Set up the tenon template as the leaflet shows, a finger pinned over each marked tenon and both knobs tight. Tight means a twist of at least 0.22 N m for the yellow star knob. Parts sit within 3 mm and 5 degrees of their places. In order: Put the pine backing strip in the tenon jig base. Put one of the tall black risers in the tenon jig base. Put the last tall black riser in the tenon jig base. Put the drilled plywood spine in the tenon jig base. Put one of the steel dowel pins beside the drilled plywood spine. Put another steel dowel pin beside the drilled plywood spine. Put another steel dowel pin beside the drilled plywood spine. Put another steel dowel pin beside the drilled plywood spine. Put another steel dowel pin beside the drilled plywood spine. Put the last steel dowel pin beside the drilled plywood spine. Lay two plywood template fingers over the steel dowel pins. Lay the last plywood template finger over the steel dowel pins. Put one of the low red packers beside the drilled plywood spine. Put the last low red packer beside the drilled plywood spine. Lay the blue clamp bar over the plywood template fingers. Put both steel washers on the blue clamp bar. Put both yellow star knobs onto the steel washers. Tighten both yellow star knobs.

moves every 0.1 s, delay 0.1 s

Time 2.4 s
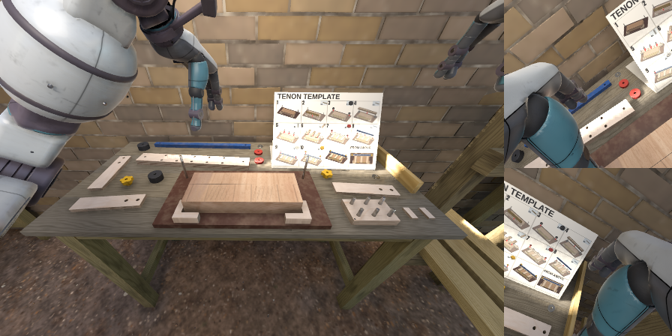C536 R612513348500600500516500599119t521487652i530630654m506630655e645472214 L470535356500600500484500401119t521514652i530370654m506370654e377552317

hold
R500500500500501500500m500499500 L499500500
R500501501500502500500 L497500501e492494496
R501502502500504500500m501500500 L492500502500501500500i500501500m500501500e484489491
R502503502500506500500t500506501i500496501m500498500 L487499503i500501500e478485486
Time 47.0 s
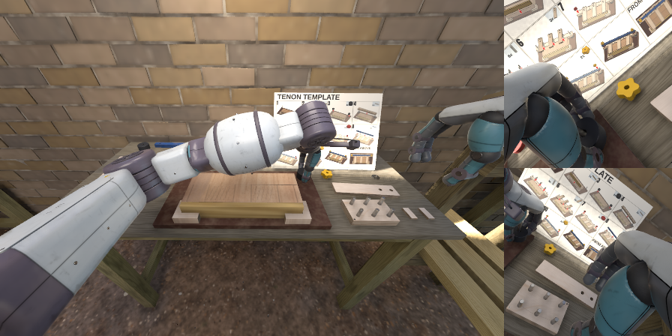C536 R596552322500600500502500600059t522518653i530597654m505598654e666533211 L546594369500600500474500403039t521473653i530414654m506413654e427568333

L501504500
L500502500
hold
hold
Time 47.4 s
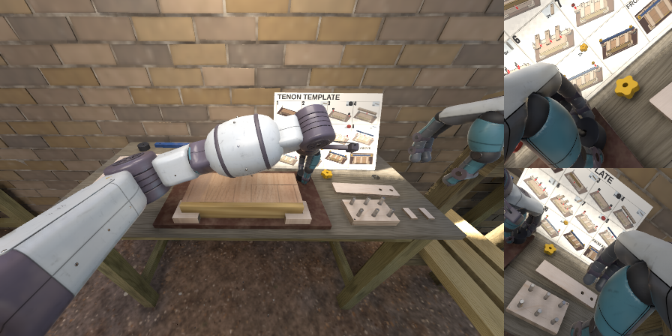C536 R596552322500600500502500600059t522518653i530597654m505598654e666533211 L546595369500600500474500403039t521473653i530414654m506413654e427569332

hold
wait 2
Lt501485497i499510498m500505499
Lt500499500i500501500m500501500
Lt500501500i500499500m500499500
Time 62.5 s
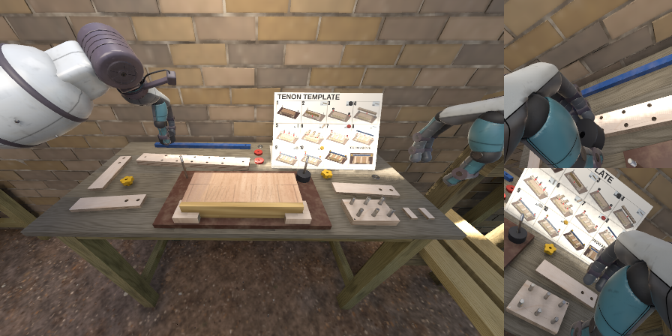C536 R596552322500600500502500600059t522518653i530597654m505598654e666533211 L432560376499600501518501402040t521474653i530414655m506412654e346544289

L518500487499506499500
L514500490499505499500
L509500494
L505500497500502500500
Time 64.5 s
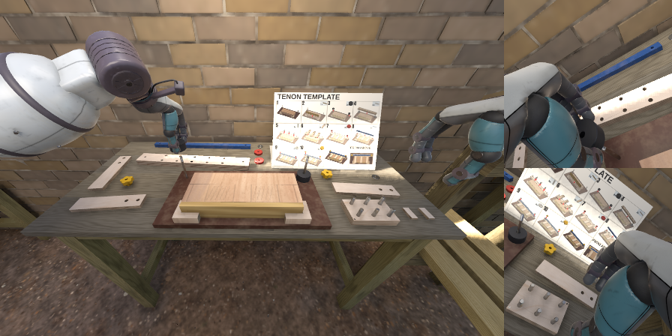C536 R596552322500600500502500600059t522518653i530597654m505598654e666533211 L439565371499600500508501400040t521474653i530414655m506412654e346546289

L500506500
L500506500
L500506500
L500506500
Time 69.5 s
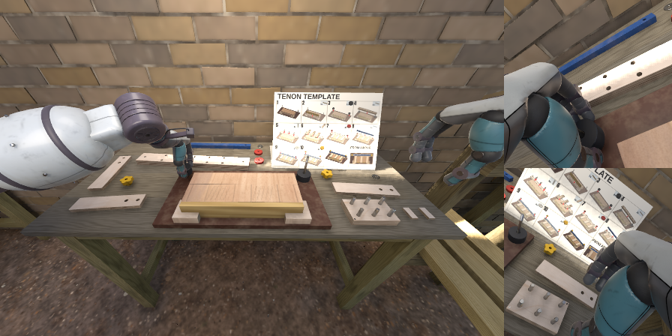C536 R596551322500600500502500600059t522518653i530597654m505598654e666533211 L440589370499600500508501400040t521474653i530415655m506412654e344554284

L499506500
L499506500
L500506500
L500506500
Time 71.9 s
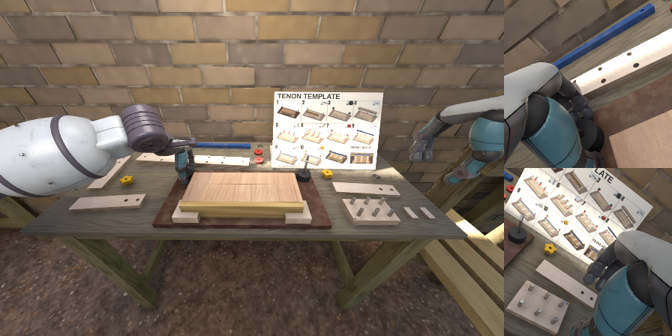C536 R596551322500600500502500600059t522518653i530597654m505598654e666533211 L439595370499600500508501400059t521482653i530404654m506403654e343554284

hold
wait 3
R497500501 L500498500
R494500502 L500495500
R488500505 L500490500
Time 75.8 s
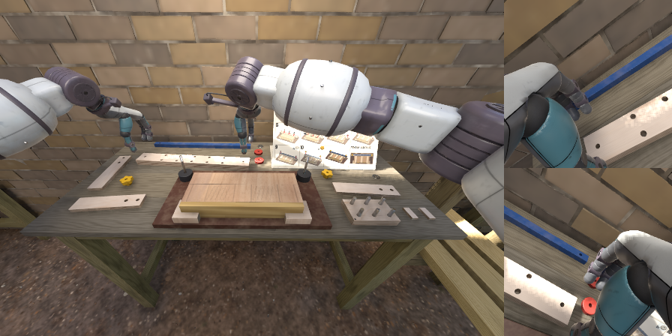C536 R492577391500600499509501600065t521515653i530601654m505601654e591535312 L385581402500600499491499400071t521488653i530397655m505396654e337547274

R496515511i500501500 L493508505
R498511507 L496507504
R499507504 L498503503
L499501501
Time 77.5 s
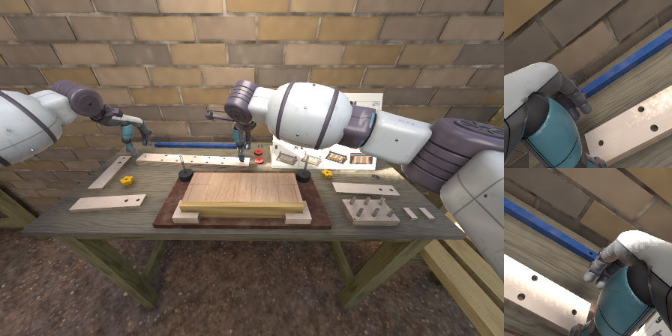C536 R490587395500600500509500600067t521515653i530602654m506602654e589541312 L382588405500600500491500400071t521488653i530397655m505396654e337549274

R500506500 L500506500
R500506500 L500506500
R500506500 L499506500500501500500m500501500
R501506500e501500500 L499506500
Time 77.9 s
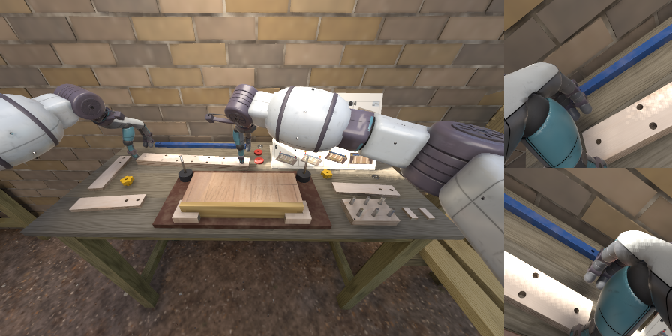C536 R490590395500600500509500600067t521515653i530602654m506602654e589542312 L382590405500600500491500400071t521488653i530397655m505396654e337549274

R500506500e501499500 L499505500
R500505500 L500505500
R499506500 L500505500
R500506500 L500506500
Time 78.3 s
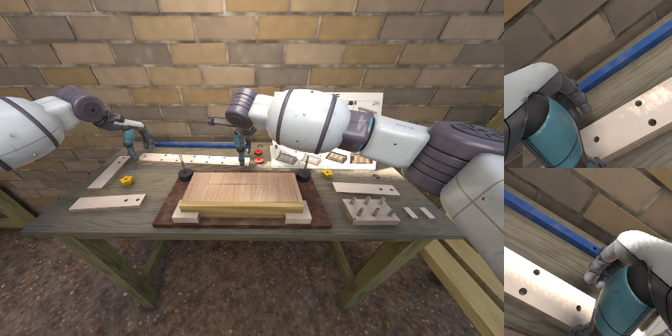C536 R490592395500600500509500600067t521515653i530602654m506602654e589542312 L382592405500600500490500400070t521488653i530397655m505397654e336550273

R500506501 L500506500
R500506501 L499505500
R499506500 L499505500
R499506499 L499506499
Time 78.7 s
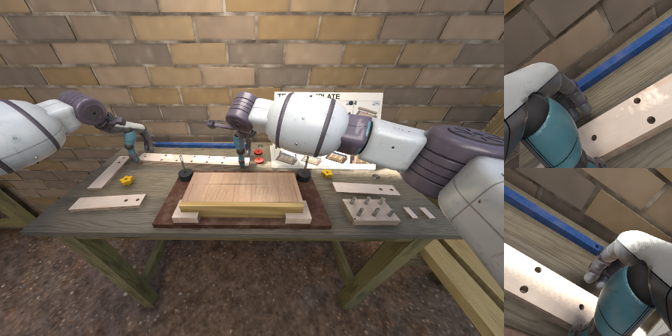C536 R490594395500600500509500600067t521515653i530602654m506602654e589544312 L382594405500600500490500400070t521488653i530397655m505397654e336550273

R499506500 L500506499
R500507500 L500505500t500499500i500501500
R500507500 L500505501
R500507500 L500506500
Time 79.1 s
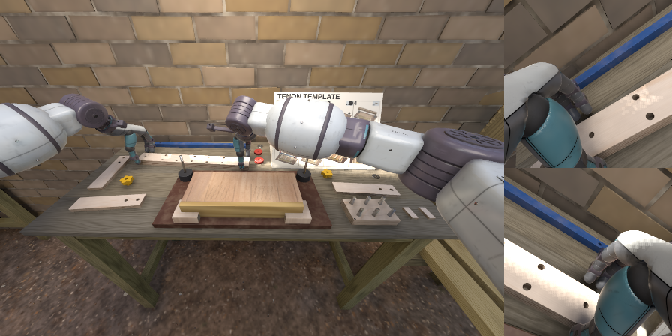C536 R490597395500600500509500600067t521515653i530602654m506602654e589546312 L382597405500600500491500400070t521487653i530397655m505397654e336551273

R500505500 L500505500
R500504500 L500504500
hold
L500501500
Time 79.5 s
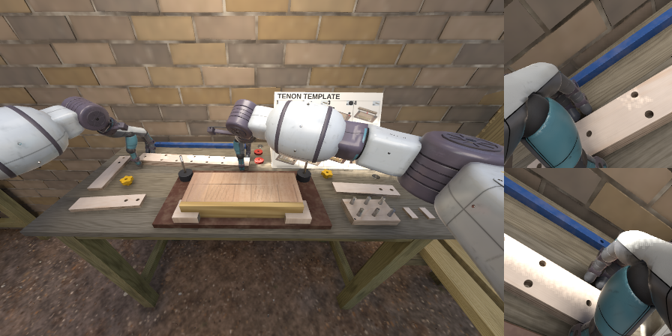C536 R490599395500600500509500600067t521515653i530602654m506602654e589547312 L382598405500600500491500400069t521487653i530398655m505397654e336551273

Rt500502500i500499500 Lt500499500
Rt500505500i500496500m500496500 Lt500496500i500504500m500504500
Rt500506500i500495500m500495500 Lt500495500i500505500m500505500
Rt500500501i500495500 Lt500495500i500505500m500505500
Ri500495500m500496500 Lt500496500i500505500m500505500
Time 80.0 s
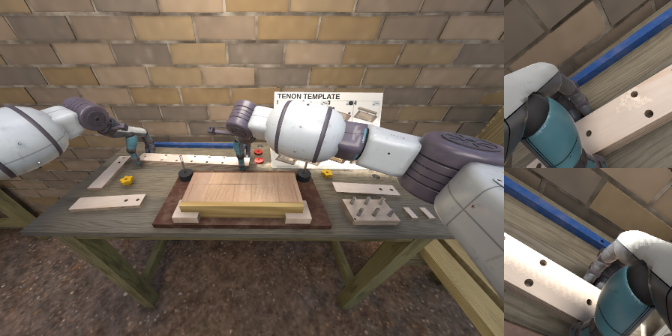C536 R490599395500600500509500600059t521518653i530597654m506598654e589547312 L382598405500600500490500400061t522483653i530402655m506401654e336551273

Rt500498500i500495500m500495500 Lt500496500i500505500m500505500
Ri500495500 Lt500501500i500505500m500505500
Ri500500501m499496500 Li500501500m500505500
Ri500501500m499496500 Lt500494499i500504499m500502499
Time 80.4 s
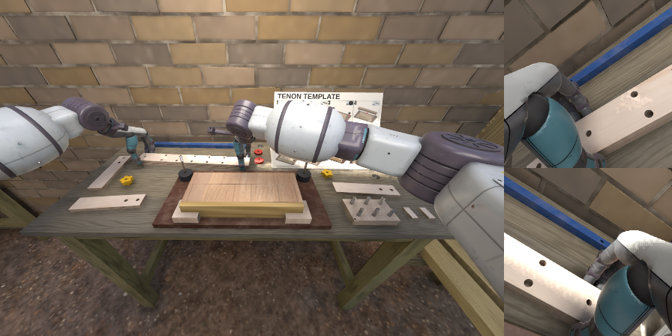C536 R490599395500600500509500600057t521516653i530594655m506593654e589547312 L382598405500600500490500400056t522483653i530406655m506407655e336551273

Rm500499500 Lt501482498i499510498m500503499
Rt500509500i500494499m500499500 Lt502472495i499516497m500506498
Rt501520498i500487498m500496499 Lt502472495i499516497m500508498
Rt502529495i500482496m500492497 Lt502472495i500518497m501510498
Ri500482496m500491497
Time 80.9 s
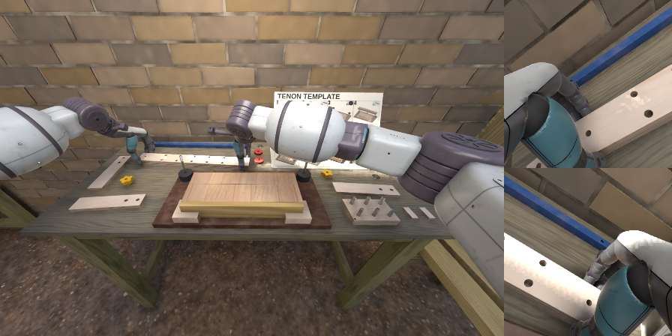C536 R490599395500600500509500600052t521519653i530591654m506592654e589547312 L382598405500600500491500400052t522480653i530407655m506407654e336551273

Rt502528495i499481496m501489498
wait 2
R500498500m500490497 L500498500
R500495500 L500495500
R500489500 L500489500
R501483500e500488500 L500483500
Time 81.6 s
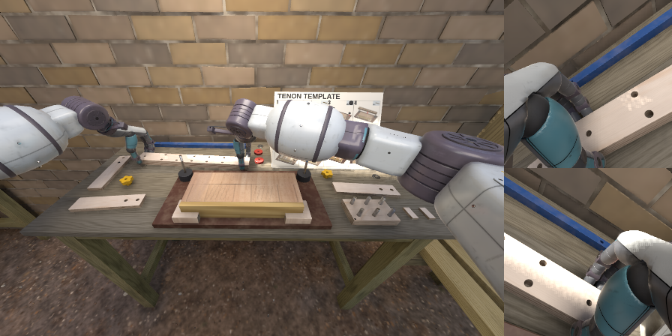C536 R490597395500600500509500600052t521519653i529591654m506591654e589546312 L382597405500600500491500400052t522480653i530407655m506407654e336551273

R500477500e500485501 L501477500
R501471500e500484501 L502472499
R503470497e503485499 L504470497
R507466496e507483497 L508467495
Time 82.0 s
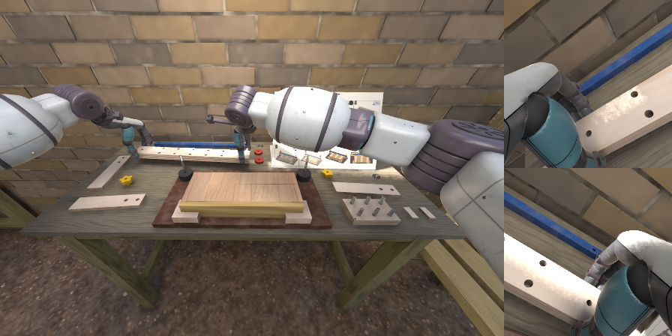C536 R490587395500600500509500600052t521519653i529591654m506591654e590540312 L382587404500600500491500400052t522480653i530407655m506407654e337549273

R512469492e511485495 L512470491500500501500
R515471490500499500500e515487494 L516473488
R517473489e518487492 L518474487500499500500
R519477488e519489491 L520477485
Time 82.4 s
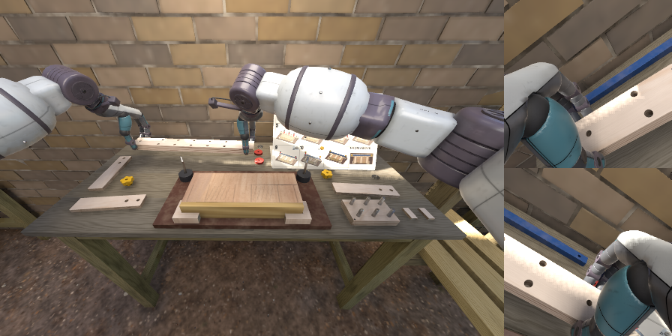C536 R496575392500600500508500600052t521519653i529591654m506591654e595534310 L388576400500600500491500400052t522480653i530407655m506407655e336546274

R521478489500499500500e520490490 L521477484500499500500
R522481488e522492489 L522480482
R524484487499499500500e523494488 L523483482499499500500
R525484487e523494487 L524484483
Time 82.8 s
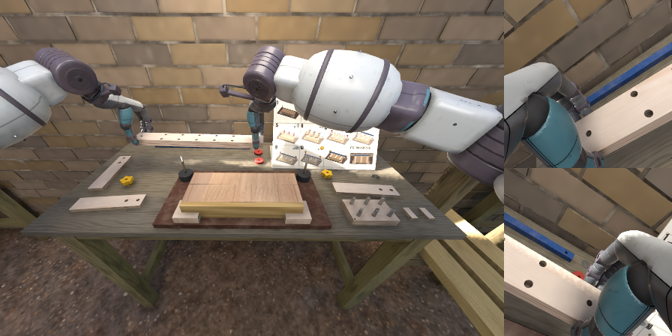C536 R505567387500600501507500600052t521519653i529591654m506591654e604531305 L397567393500600500493500400052t522480653i530407655m506407655e336545273

R527487487500499500500e525495485 L526486483
R528489487500499500500e525496484 L528489483500499500500
R529491487e526498483 L529490483
R530491487499499500500e526498482 L529491483499499500500
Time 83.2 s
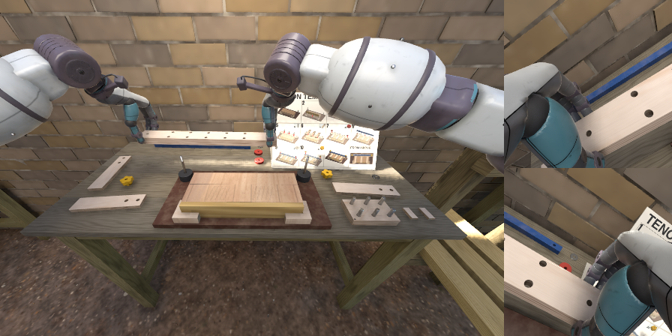C536 R516563381500600501506499600052t521519653i529591654m506591654e615529298 L408563386500600501495501400052t522480653i530407655m506407655e337544275

R530493487e526500481 L529493483499499500500
R530492488500499500500e525498480 L530493485
R530493488500499500500 L530494485499499500500
R530494489499499500500 L529496485499499500500
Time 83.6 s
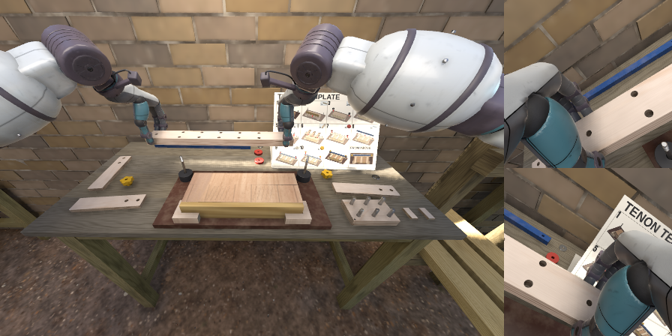C536 R529560376500600501504499600052t521519653i529591654m506591654e625530290 L420560380500600500496500400052t522480653i530407655m506407655e339544279

R528495490499499500500 L528496486500499500500
R526497490500499500500 L526497487
R523498491 L523497488
R520498492500499500500e514499485 L520498489499499500500e506498510
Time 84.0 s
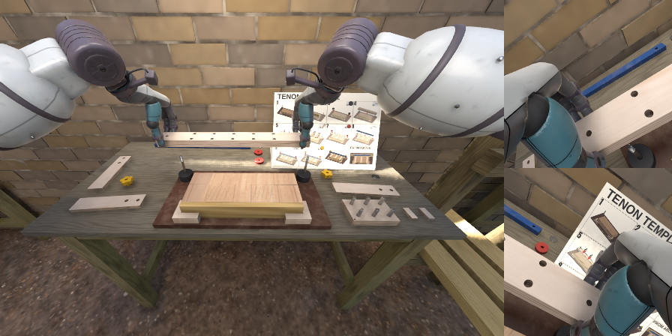C536 R539559372500600501502499600052t521519653i529591654m506591654e633531282 L431559374500600501497501400052t522480653i530407655m506407655e342545284

R516499494e511498488 L515499492
R513499496e509499490 L512499494
R508500497 L508500496
R505498498 L505499498
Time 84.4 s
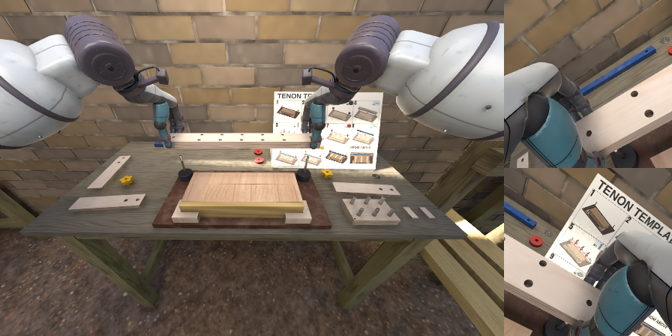C536 R545559370500600501502499600052t521519653i529591654m506591654e637530278 L437559371500600500498500400052t522480653i530407655m506407655e344544286

R503499498 L502500498
R501499499
hold
hold
L500499500
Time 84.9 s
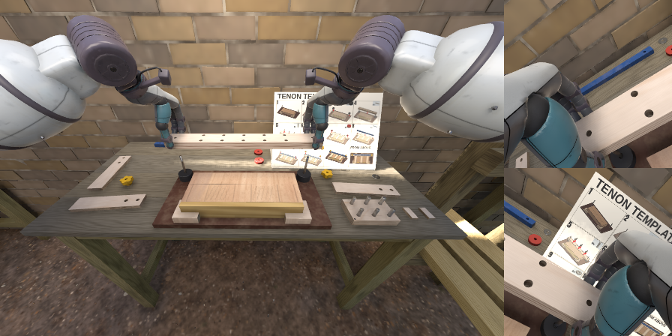C536 R546559369500600500502500600052t521519653i529591654m506591654e638530277 L437559371500600500498500400052t522480653i530407655m506407655e344544287

L500499500
hold
Lt503472494m499509497
hold
R500500500 L500500499
R500502500 L500502499
R500505499 L500504499
R500507499 L500507499
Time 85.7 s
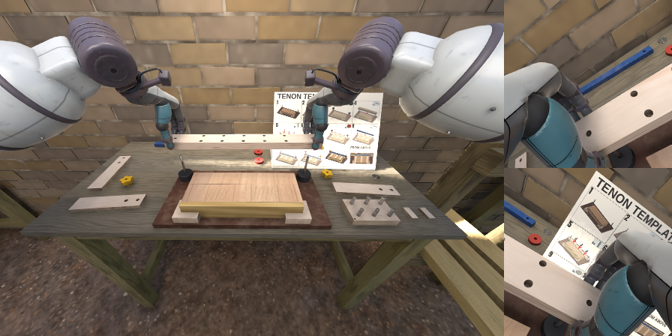C536 R546560369500600500502500600052t521519653i529591654m506591654e638531277 L437560371500600500498500400052t522480653i530407655m505407654e344544287

R500511500 L500510499
R499513500 L500512499
R499513500 L499512499
R500511499 L499510499
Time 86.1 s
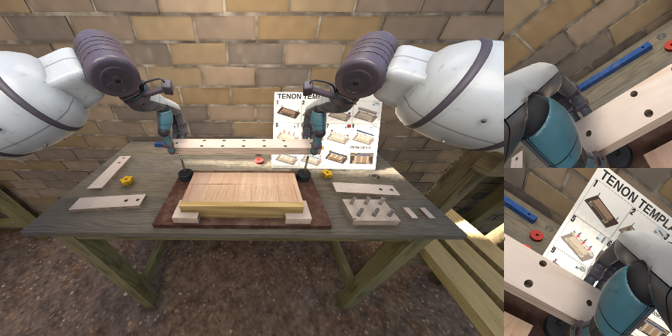C536 R545565369500600500501500600052t521519653i529591654m506591654e638534277 L437565370500600500498500400052t522480653i530407655m505407654e343546285

R500509499 L500507499
R501507499 L500506499500499500500
R500504500 L500504499
R500502500
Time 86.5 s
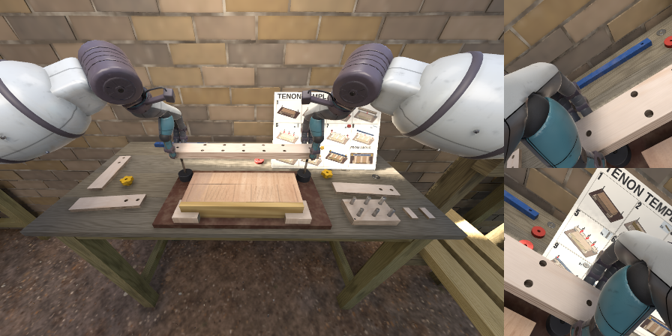C536 R545568369500600500502500600052t521519653i529591654m506591654e639536277 L437568370500600500498500400052t522480653i530407655m505407654e343547284

hold
L500499500
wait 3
L500500500
R500500499
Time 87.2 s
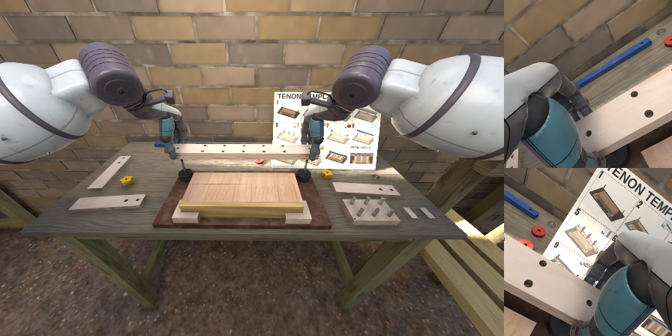C536 R545569369500600500501500600052t521519653i529591654m506591654e639536277 L437568370500600500498500400052t522480653i530407655m505407654e343547284

R501501500 L501501500
R501502500e501498499 L501503500
R500503500e501498499 L501504501e499499499
R500504499 L500505501
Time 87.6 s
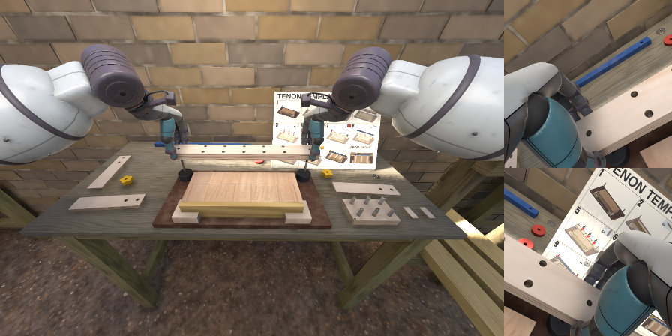C536 R546570369500600500502500600052t521519653i529591654m506591654e639536276 L438569370500600500498500400052t522480653i530407655m505407654e343547284

R500504500 L500504500
R500505500 L500507499
R500505500 L500506500
R500505499 L500505499
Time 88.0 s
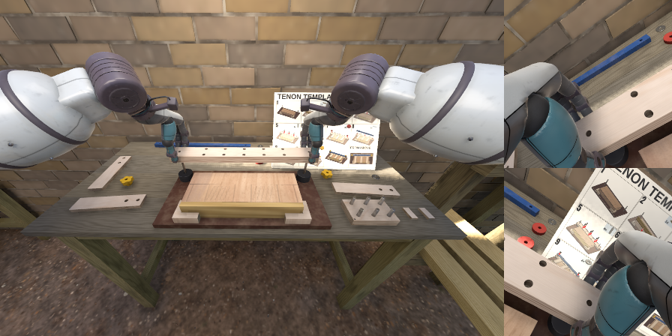C536 R546572369500600500502500600052t521519653i529591654m506591654e639537276 L437572370500600500498500400052t522480653i530407655m505407654e343548284

R500505499 L500504499
R500504500 L500504499
R500504500 L500504500
L500503500
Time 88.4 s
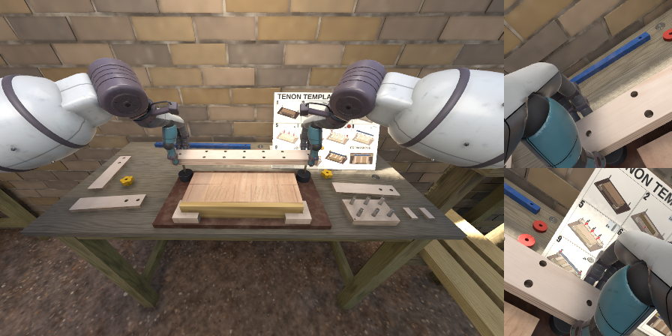C536 R546575369500600500502500600052t521519653i529591654m506591654e639538276 L437574370500600500498500400052t522479653i530407655m505407654e342548283

hold
R500499500 L500500500
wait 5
R500500500
L500500500
R500502500 L500502500
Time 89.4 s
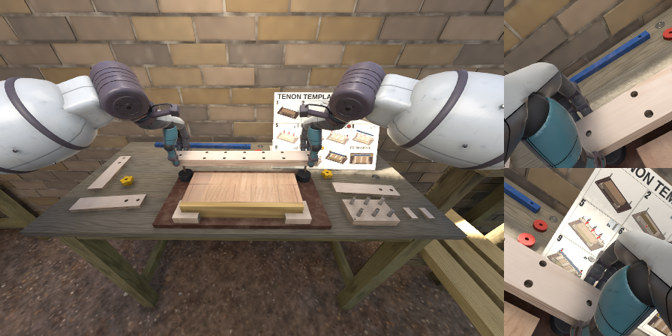C536 R546575370500600500502500600052t521519653i529591654m506591654e639538276 L437575371500600500498500400052t522480653i530407655m505407654e342549283

R500503500 L500504500t502472494m501509498
R500505500 L500506500
R500506500 L500508500
R500500501 L500500500
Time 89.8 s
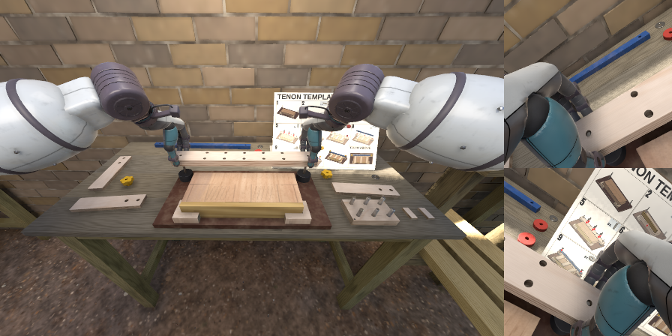C536 R546576370500600501502499600052t521519653i529591654m506591654e639539277 L437576371500600500499500400052t521479653i530407655m506407654e342549284

hold
R500500500
L500500500
hold
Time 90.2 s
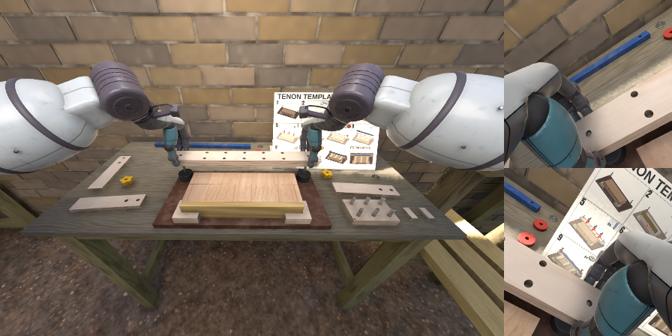C536 R546576370500600500502500600052t521519653i529591654m506591654e639539276 L437575371500600500499500400052t521479653i530407655m506406654e342549284

hold
R499500500
L499500500
L499500499
R499500500
Rt502529494i501483496m500491498
hold
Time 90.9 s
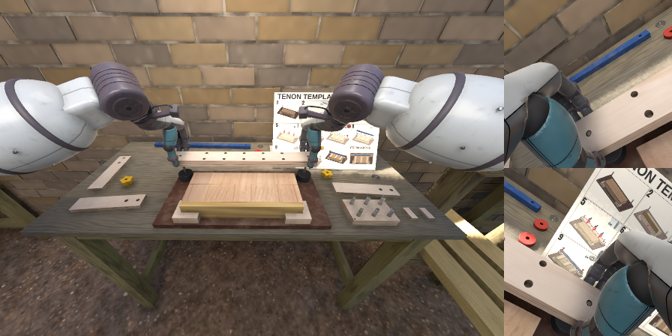C536 R545576369500600500502500600052t521519653i530591654m506591654e639539276 L437575370500600500499500400052t521479653i530407655m506406654e342549283

R500500500
R499501500 L500501500
R499503500 L500503500
R500505500 L500505500
R500506500 L500506500
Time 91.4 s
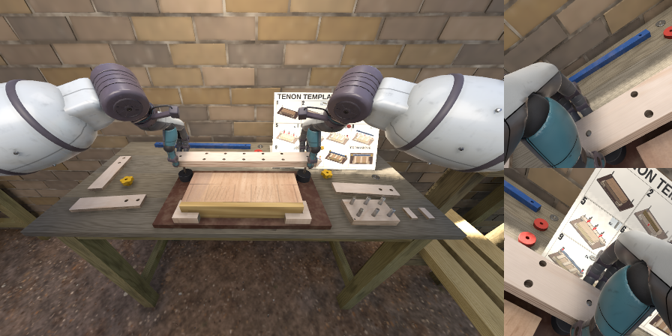C536 R545577370500600500502500600052t521519653i530591654m505592654e639540276 L437576370500600500499500400052t521479653i530407655m506406654e342549283

R500506500 L500506500
R500505500 L500505500
R500505500 L500504500
R500505500 L500505500
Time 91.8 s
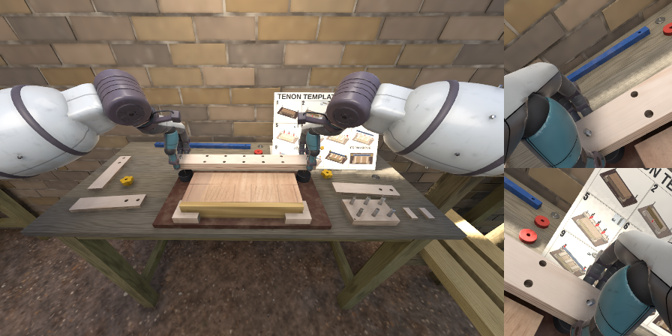C536 R545579369500600500502500600052t521519653i530591654m505592654e639541276 L437579370500600500499500400052t521479653i530407655m506406654e342550282

R500505500 L500505499
R500506500 L500505499
R500506500 L500505500
R500506500 L500506500
